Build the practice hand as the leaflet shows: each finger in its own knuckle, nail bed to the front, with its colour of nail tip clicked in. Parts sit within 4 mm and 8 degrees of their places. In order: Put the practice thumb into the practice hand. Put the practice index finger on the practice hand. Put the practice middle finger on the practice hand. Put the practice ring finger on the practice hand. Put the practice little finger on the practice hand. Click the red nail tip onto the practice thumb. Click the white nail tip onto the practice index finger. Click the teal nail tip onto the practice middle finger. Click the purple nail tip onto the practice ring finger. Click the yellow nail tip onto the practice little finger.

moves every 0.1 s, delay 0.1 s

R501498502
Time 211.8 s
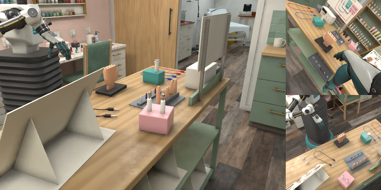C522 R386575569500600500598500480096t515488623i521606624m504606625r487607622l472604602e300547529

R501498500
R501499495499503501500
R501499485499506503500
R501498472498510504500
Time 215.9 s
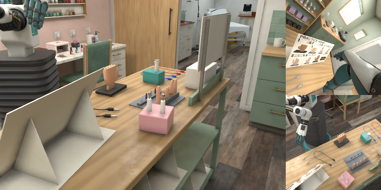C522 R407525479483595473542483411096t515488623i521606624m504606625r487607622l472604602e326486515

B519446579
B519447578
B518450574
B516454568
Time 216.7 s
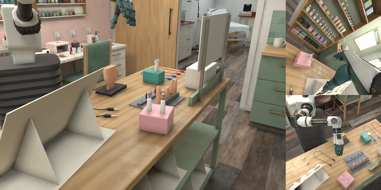C522 R482525492494595469574483435096t515488623i521606624m504606625r487607622l472604602e391485494

B502492513
hold
R497497501
hold
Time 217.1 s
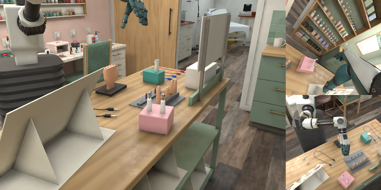C522 R489525497496595468577483439096t515488623i521606624m504606625r487607622l472604602e399485493

hold
hold
hold
hold
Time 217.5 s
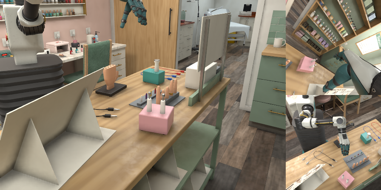C522 R489525496496595469577483438096t515488623i521606624m504606625r487607622l472604602e399486493

hold
hold
hold
R500500501
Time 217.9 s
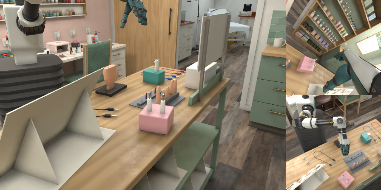C522 R489525496496595468577483438096t515488623i521606624m504606625r487607622l472604602e399486493

R500504501e502508499
R500510501e502515499
R500517502e503524498
R500522501e503529497
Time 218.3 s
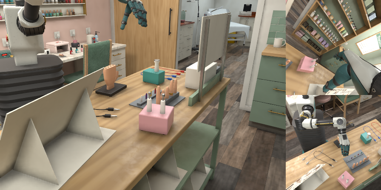C522 R489527496496595469577483438096t515488623i521606624m504606625r487607622l472604602e399488493

R500527501e504534495
R499524501e504532496
R499521501e503529497
R499517502e503527498
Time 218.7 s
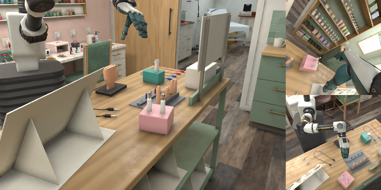C522 R490538496496595469577483438096t515488623i521606624m504606625r487607622l472604602e401500491

R499518502500500501500e503528498
R499520501e504531498
R499520500e504533497
R499521501e504535496
